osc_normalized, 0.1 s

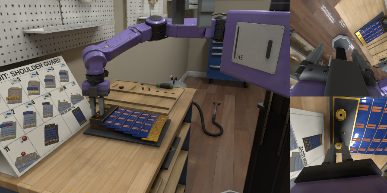R 633 -230 77, 0 0 -100, -91 41 0, 22. L 485 157 434, 0 0 -100, 0 -100 0, 94. Base. Camera 762 610 462, -34 -87 -36, -93 36 1

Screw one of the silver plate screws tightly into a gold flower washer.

[-0.007, -0.003, 0.049, 0.000, 0.000, 0.028, 0.52, 0.000, 0.000, 0.000, 0.000, 0.000, 0.000, -1.00, 0.000, 0.000, 0.000]
